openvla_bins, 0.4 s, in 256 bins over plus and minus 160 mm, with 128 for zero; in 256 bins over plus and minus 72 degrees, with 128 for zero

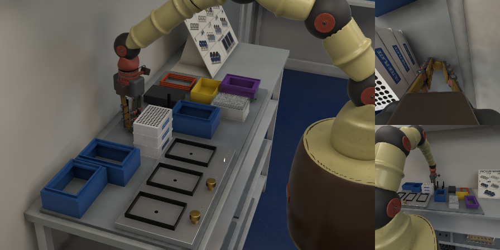R -190 -5 1586, -3 84 54, -83 -32 46, 26. Base. Camera 1752, 3 -85 -53

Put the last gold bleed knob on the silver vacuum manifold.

128 123 125 128 128 128 40 128 128 128
